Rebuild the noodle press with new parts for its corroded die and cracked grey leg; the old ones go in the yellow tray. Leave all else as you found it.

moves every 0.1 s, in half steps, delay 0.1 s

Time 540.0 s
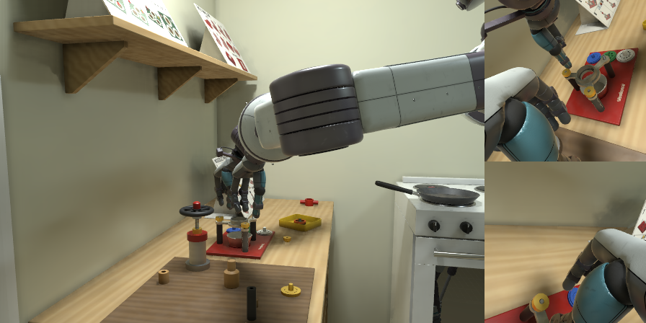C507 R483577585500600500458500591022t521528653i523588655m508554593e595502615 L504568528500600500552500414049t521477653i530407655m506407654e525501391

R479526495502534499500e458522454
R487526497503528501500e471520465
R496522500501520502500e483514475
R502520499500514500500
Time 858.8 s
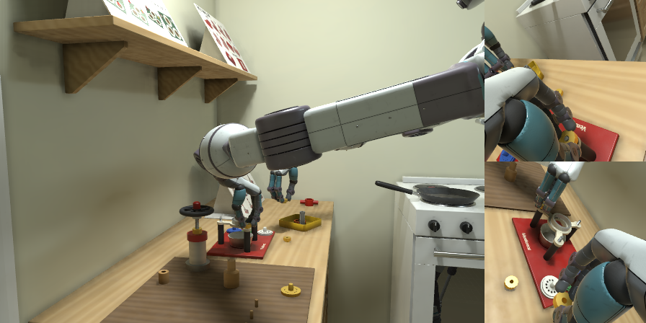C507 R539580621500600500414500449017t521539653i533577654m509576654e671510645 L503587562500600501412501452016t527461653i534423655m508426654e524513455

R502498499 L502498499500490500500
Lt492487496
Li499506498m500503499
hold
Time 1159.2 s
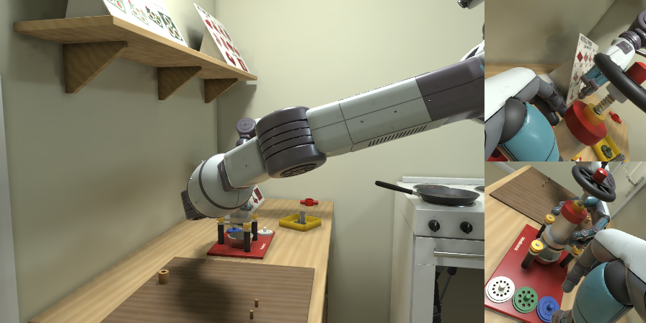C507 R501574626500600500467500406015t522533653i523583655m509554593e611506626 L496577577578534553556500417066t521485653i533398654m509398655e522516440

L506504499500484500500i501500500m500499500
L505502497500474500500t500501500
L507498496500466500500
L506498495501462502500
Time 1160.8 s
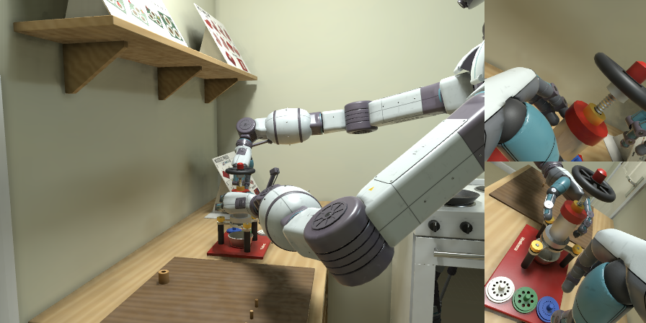C507 R501574626500600500467500406015t522533653i523583655m509554593e611506627 L498578577502535594600500498068t521486653i534398654m509398655e548561414

L509500504501462502500e550558544
L509502504500462500500e546550551
L510500506500462500500e545546558
L510502506500462500500e545544562
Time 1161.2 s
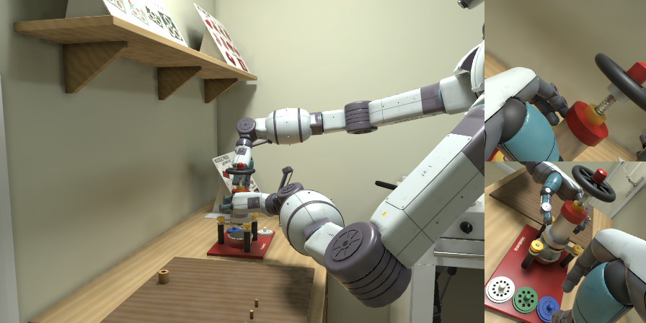C507 R501574626500600500467500406015t522533653i523583655m509554593e611506627 L499577576480535592598500521068t521486653i534398654m509398655e555569421

L508502507501462502500e544540568
L508502507501460502500e542534573
L508500507501460502500e540526578
L507500510500462500500e538520579
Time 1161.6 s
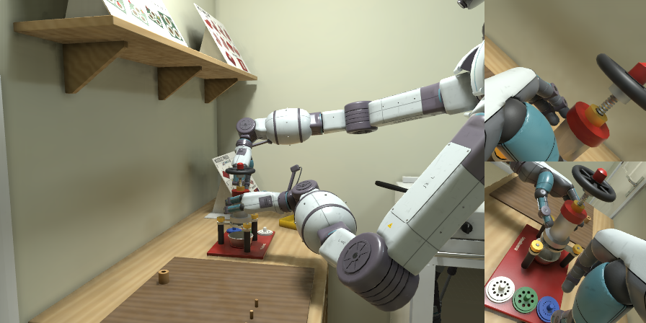C507 R501574626500600500467500406015t522533653i523583655m509554593e611506627 L499578576456535583588500547068t521486653i534398654m509398655e564577433

L508500512500462500500e537516582
L508502512500462500500e537512585
L508502512500462500500e535506586
L505500511500462500500e533498586
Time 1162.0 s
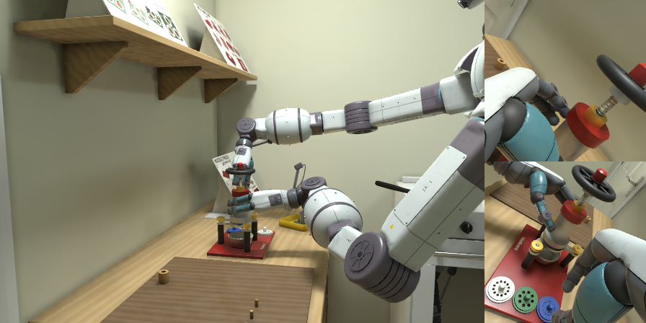C507 R501574626500600500467500406015t522533653i523583655m509554593e611506627 L500578577435534568572500569068t521486653i534398654m509398655e571581449

L505500511500462500500e528492587
L505502511498466501500e512482577
L505502511498470501500e494474564
L502500508500478500500e486472548
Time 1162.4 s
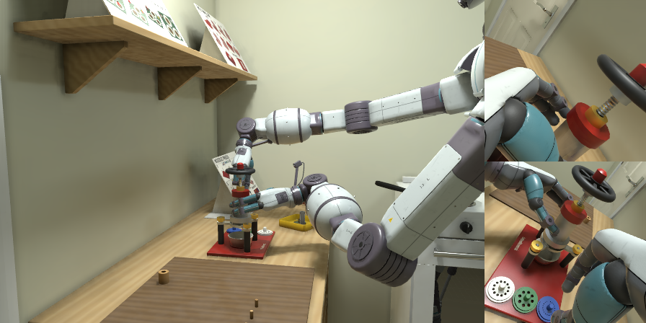C507 R501574626500600500467500406015t522533653i523583655m509554593e611506626 L500578577418535547550500587068t521486653i534398654m509398655e576578468

L501498506500486500500e487478531
L499500503500492500500e491486518
L501500502
hold
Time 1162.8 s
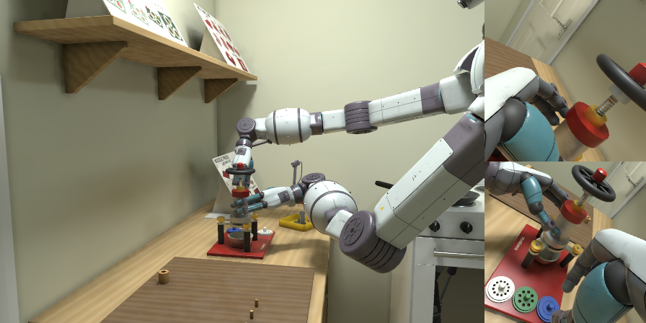C507 R501574626500600500467500406015t522533653i523583655m509554593e611506626 L500578578414534539541500591068t521486653i534398654m509398655e574575472

hold
Lt500498500i500502500m500502500
Li500501500m500501500
L498500501t501488499i499505500m500506499e486492498
Lt500498500i500502500m500503500e484490499
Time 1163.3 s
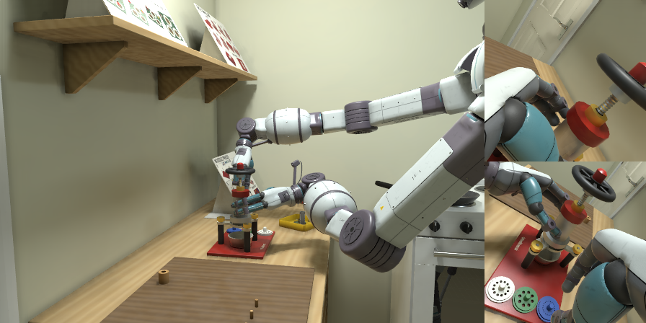C507 R501574626500600500467500406015t522533653i523583655m509554593e611506626 L500578578414534539541500591065t521485653i534399654m509399655e574575472

Lt500492499i500505500m500505499
Lt500503500i500500501m500499500
Lt500501500i500501500m500501500
Lt500499501i500503500m500504501
Lt500496500i500506499
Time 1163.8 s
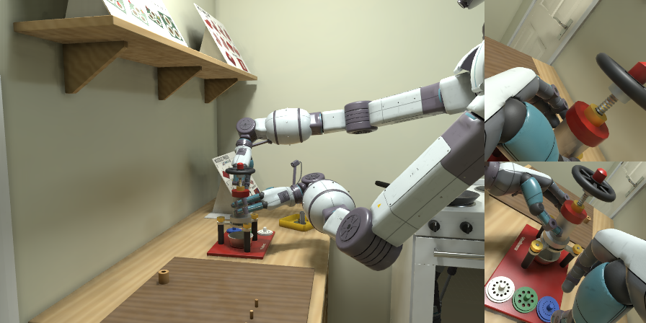C507 R501574626500600500467500406015t522533653i523583655m509554593e611506626 L500578578414534539541500591056t522480653i534403655m509403654e572573472

Lt500496500i500505500m500505500
Lt500496500i500505500m500506500
Lt500501500i500504500m500506499
Li500505500m500501500
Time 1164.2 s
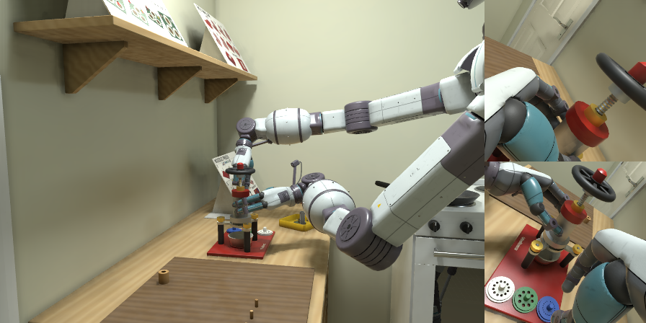C507 R501574626500600500467500406015t522533653i523583655m509554593e611506626 L500578578414534539541500591046t522476653i534410655m509409655e572573472

Lt500496500i500502500m500503499
Lt501482497i499506499m499508498
Lt502472494i499511497m499513496
Lt502469492i498514497m499515495
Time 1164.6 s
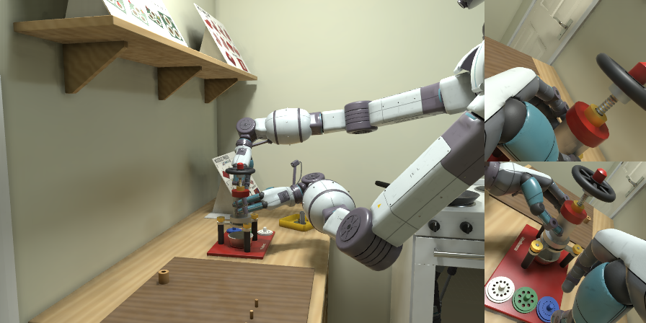C507 R501574626500600500467500406015t522533653i523583655m509554593e611506626 L500578578414534539541500591043t522474653i534411655m509411655e572573472

L499500498500508500500t503469492i498515497m499516495
L500500496500516500500e502516465
L497500495500526500500e508528446
L495500496500534500500i499515496m500516495e499524431
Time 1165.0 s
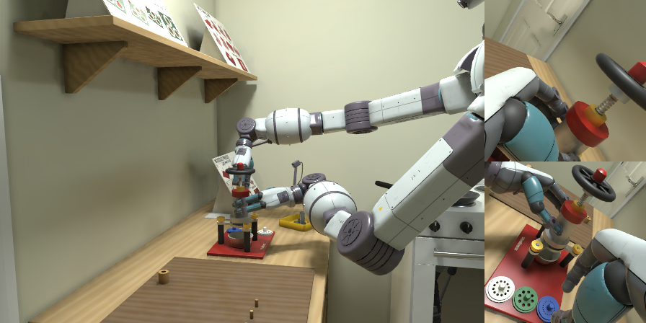C507 R501574626500600500467500406015t522533653i523583655m509554593e611506626 L500578578418534545548500588042t522474653i533412655m508411655e572575469

L495500494500538500500e481514420
L493500495501538502500e472502418
L493500495501538502500e468496420
L494500496500538500500e468492420
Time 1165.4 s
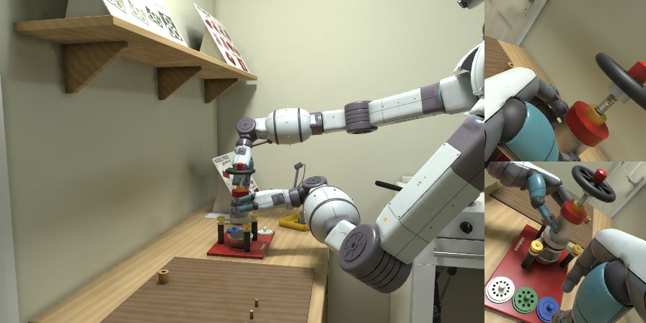C507 R501574626500600500467500406015t522533653i523583655m509554593e611506626 L499578577434534567572500570042t522474653i533412654m509411654e568578449

L494500496500538500500e467486422
L494500496500538500500e466482425
L496500497502530499500e473484442
L497500499502520499500e481488463
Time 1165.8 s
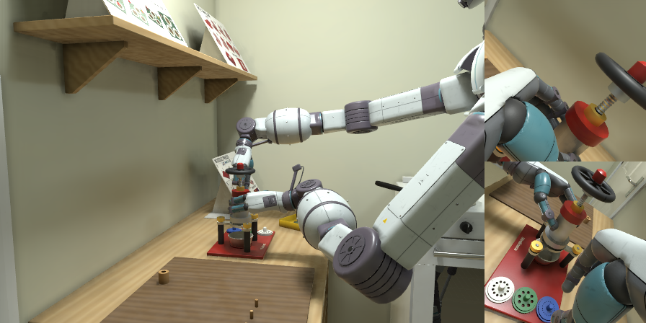C507 R501574626500600500467500406015t522533653i523583655m509554593e611506626 L499578577452535581586500551042t522474653i534412654m509412654e562575438

L500500500500514500500
L500500500500512500500
L500500500500512500500
L500500500500514500500
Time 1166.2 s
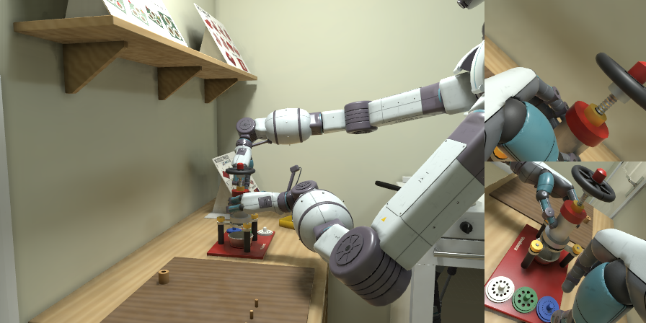C507 R501574626500600500467500406015t522533653i523583655m509554593e611506627 L499578577461534585591500541042t522474653i534412654m509411654e559573430

L497500499500522500500
L497500499500532500500e466466450
L495500498500538500500e458456445
L496500500500538500500e461454450
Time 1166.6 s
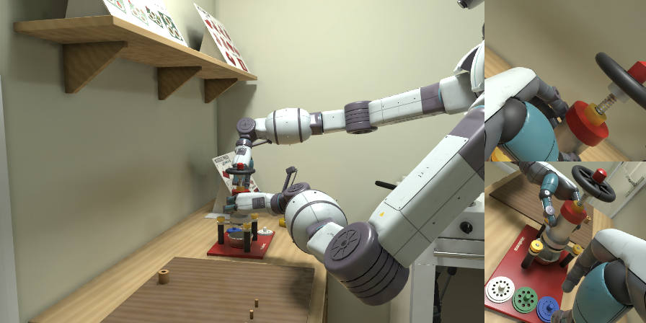C507 R501574626500600500467500406015t522533653i523583655m509554593e611506627 L498578577479534592598500522042t522474653i534412654m509411655e553567421

L496500502500528500500e469462466
L498500501500520500500e478474480
L501498502500514500500
L501498502499512498500
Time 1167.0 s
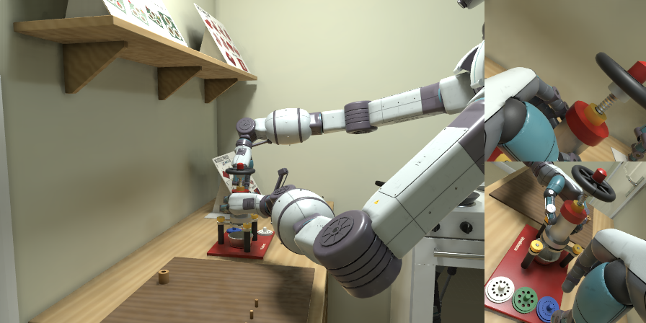C507 R501574626500600500467500406015t522533653i523583655m509554593e611506627 L498578577494534594600501506042t522474653i534411654m509411655e548561415

L501498502499514498500
L501500502500514500500
L499500503500522500500
L497500504500532500500
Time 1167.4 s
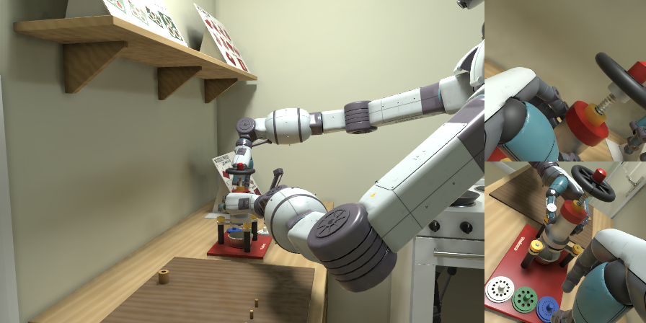C507 R501574626500600500467500406015t522533653i523583655m509554593e611506627 L498578577505534594600500495042t522473653i534411654m509411655e544556413

L496500505500538500500
L496500505500538500500
L498500505500538500500
L498500505500538500500
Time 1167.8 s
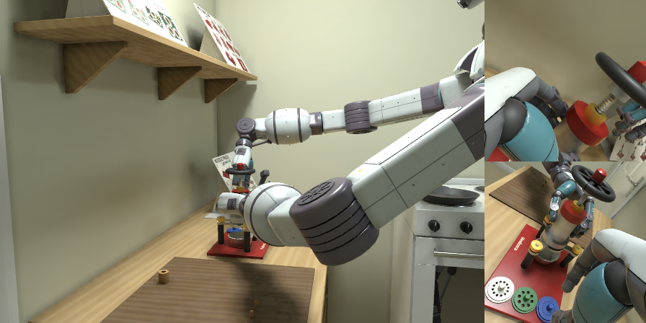C507 R501574626500600500467500406015t522533653i523583655m509554593e611506627 L497578577527534590596501471042t522473653i534411654m509411655e537546411

L496500506499538498500
L496500506497538499500t501471492
L496498506498538501500
L497500508498538501500e473438557
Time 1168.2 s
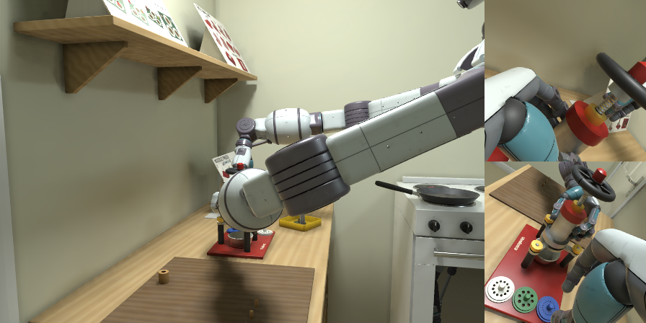C507 R501574626500600500467500406015t522533653i523583655m509554593e611506627 L497578577553533578583500444042t521473653i534411654m509411655e525524419

L497500508498538501500
L497500508498538501500
L499500507498534501500
L501500506498528501500
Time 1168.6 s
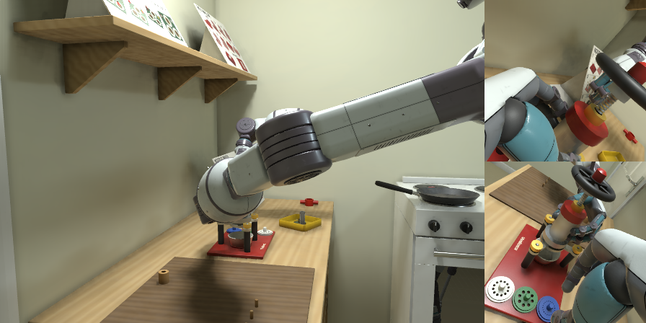C507 R501574626500600500467500406015t522533653i523583655m509554593e611506627 L496578578570533563567500426042t521473653i534411654m509411655e523517429

L502500504498522501500
L502500504498516501500
hold
L504500500
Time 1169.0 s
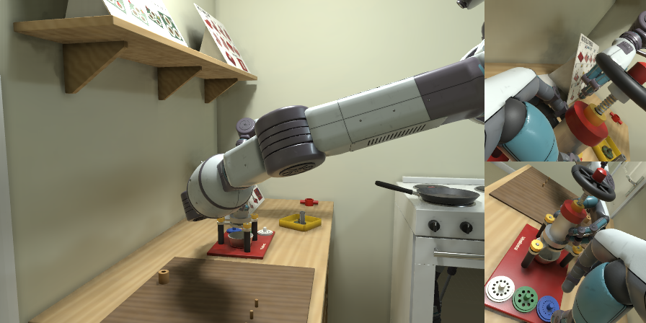C507 R501574626500600500467500406015t522533653i523583655m509554593e611506627 L496578578578534552556500417042t521473653i534411654m509410655e522515440

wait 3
L502498499
hold
Lt503471492
hold
Lt502481496i499511498m499511497
Lt500495499i500503499m500503499
Lt500501500i500499500m501500500
Lm501500500
Lt500501500m500500499
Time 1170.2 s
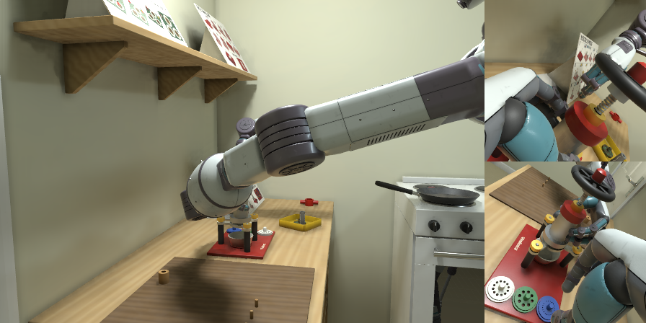C507 R501574626500600500467500406015t522533653i523583655m509554593e611506627 L496578578578534552556500417046t521475653i534408655m510408655e522515440

Lt500501500i500500499m499500500
Lt500504500i500497500m499497500
Lt501507500i500493500m500494500
Lt501509500i500489500m500490499
Li500493500m500493499
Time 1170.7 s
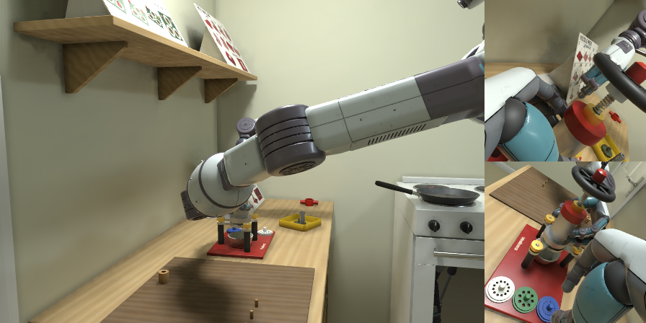C507 R501574626500600500467500406015t522533653i523583655m509554593e611506626 L497578578578534552556500417060t521481653i534401654m509401655e522515440

Li500498500m500497499
hold
L500502500500498500500t500501500i500500501
L503502501500490500500i500499500
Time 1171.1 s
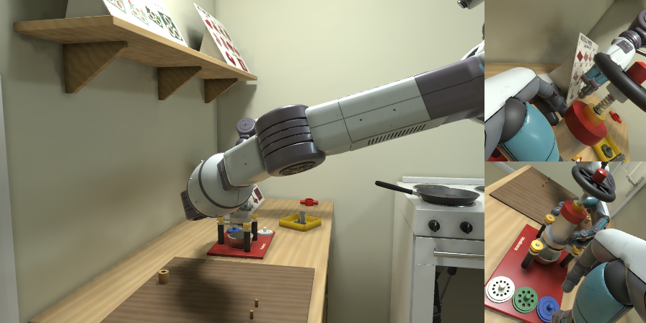C507 R501574626500600500467500406015t522533653i523583655m509554593e611506626 L496578578578534553556500417066t521485653i534399655m509398654e522515440

L504502500500482500500t500501500
L504500495500472500500m500499501
L506498495502466499500
L505498493503462501500
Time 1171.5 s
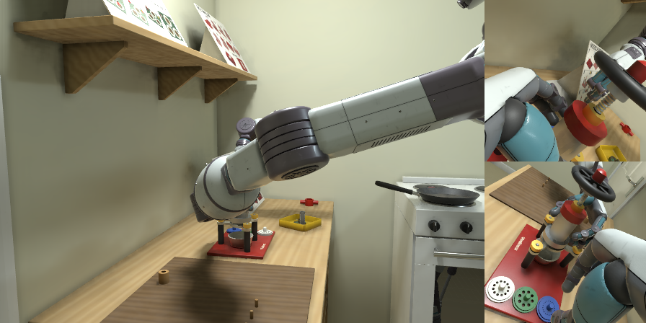C507 R501574626500600500467500406015t522533653i523583655m509554593e611506627 L497578578569534564568499427067t521486653i534398654m509398654e522516433

L506498495501462502500
L507500496500462500500
L510500497500462500500
L509504495500462500500
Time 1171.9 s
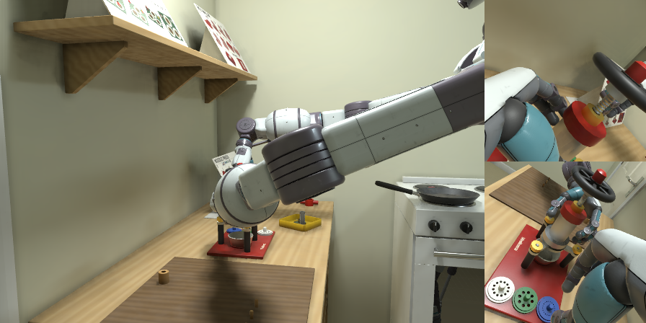C507 R501574626500600500467500406015t522533653i523583655m509554593e611506626 L497578578546535582587500451068t521486653i534398654m509397655e527527416

L507502496502462499500
L508500498502462499500
L508500498502462499500
L506500499501462502500e562592502
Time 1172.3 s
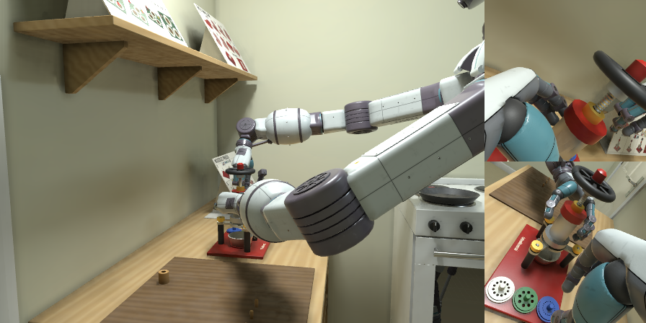C507 R501574626500600500467500406015t522533653i523583655m509554593e611506627 L498578577525535590596500473068t521486653i534398654m509397655e535542412

L507502501501462502500
L509500504503462501500
L508502503502462499500
L508500503502462499500e554566540
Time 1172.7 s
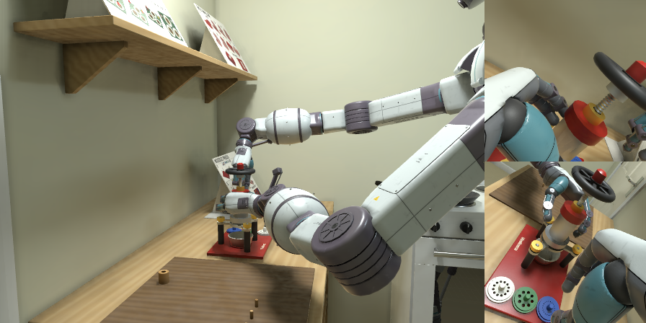C507 R501574626500600500467500406015t522533653i523583655m509554593e611506626 L498578577500535594600500500068t521486653i534398654m509397655e547559414

L509500504503462501500e551558548
L510504506501462502500e552554554
L508502507501462502500e552548561
L508502507500462500500e547542566
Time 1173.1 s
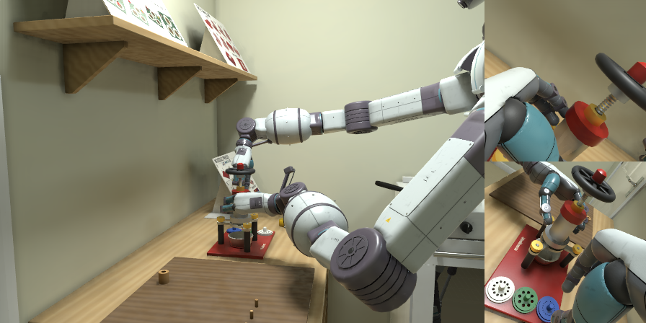C507 R501574626500600500467500406015t522533653i523583655m509554593e611506626 L499578577472534590595500530068t521486653i534398654m509397655e560574425

L508502507500460500500e544536569
L508502507500460500500e543532575
L506498508501462502500e542524577
L507502510501462502500e541520580
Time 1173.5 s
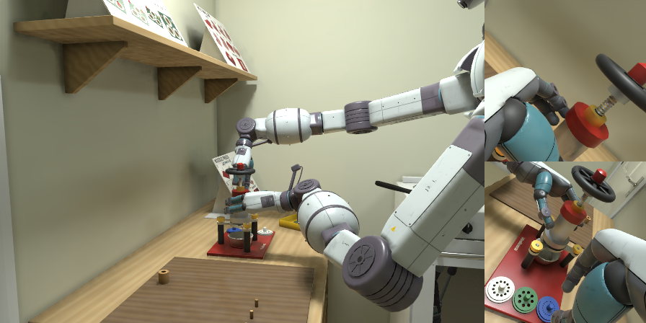C507 R501574626500600500467500406015t522533653i523583655m509554593e611506627 L499578577449535579584500555068t521486653i534398654m509397655e569580439

L508500512501462502500e537512585
L508502512500462500500e535508586
L507500510500462500500e533502586
L507500510500462500500e531496587
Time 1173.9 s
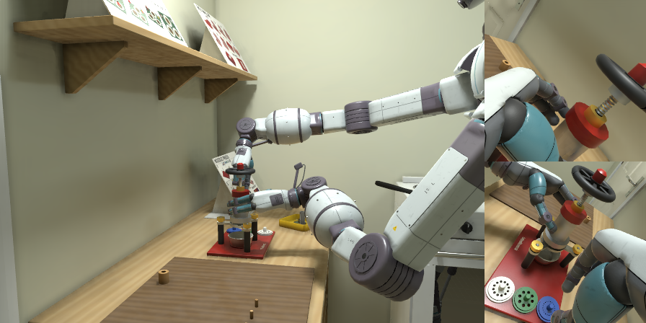C507 R501574626500600500467500406015t522533653i523583655m509554593e611506627 L499578577432534564568500573068t521486653i534398654m509397655e574582451

L505500511498462501500e523488585
L505500511498466501500e504478574
L505502509500472500500e489472557
L501500506500480500500e485472541
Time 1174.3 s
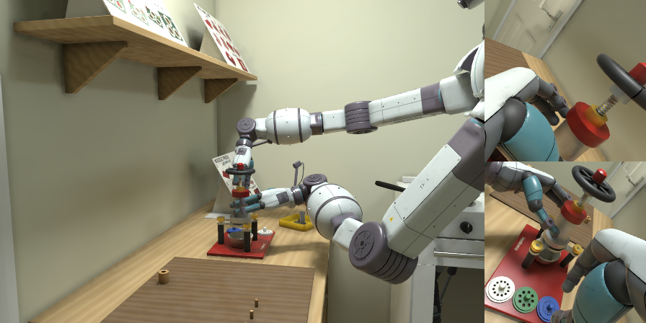C507 R501574626500600500467500406015t522533653i523583655m509554593e611506627 L500578577418534545548500588068t521486653i534398654m509397655e578580467

L500498504500488500500e489480526
Le494490514
hold
hold
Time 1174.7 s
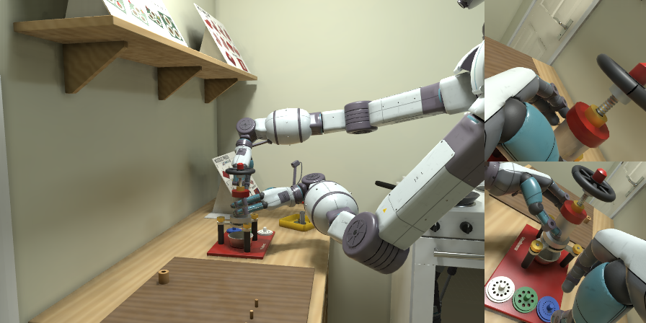C507 R501574626500600500467500406015t522533653i523583655m509554593e611506626 L500578578414534539541500591068t521486653i534398654m509397655e576576473

hold
Lt500497500i500503500m500503499
Li500501500m500502499e491494500
Lt501489500i500505500m500505499
L498500501t500499500i500502500m500501500e488494499
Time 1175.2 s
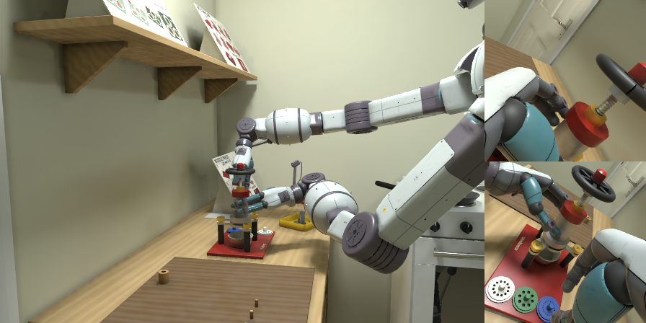C507 R501574626500600500467500406015t522533653i523583655m509554593e611506626 L500578578414534539541500591063t521483653i534399654m509399654e575575473

Lt500495500i500504500m500503500
Lt499504500i500501500m500500501
Lt500501500
Lt500498500i500503500m500503500
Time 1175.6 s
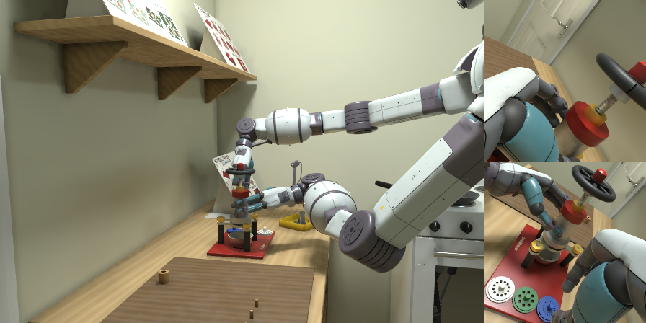C507 R501574626500600500467500406015t522533653i523583655m509554593e611506627 L500578578414534539541500591056t522479653i534403654m509402654e574575472

Lt500496500i500505500m500505500
Lt500496500i500505500m500505500
Lt500496500i500505500m500505500
Li500505500m500505500
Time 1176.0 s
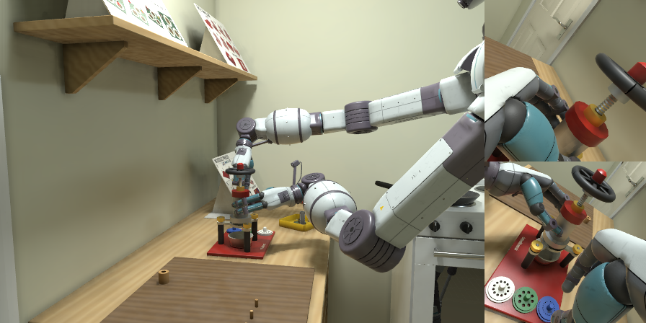C507 R501574626500600500467500406015t522533653i523583655m509554593e611506627 L500578578414534539541500591049t522477653i534408654m509407655e574575473

Lt500501500i500505500m500505500
Lt500499500i500501500m500501500
L500500500t501487498i499505499m500505498
Lt502475495i499510498m500510497
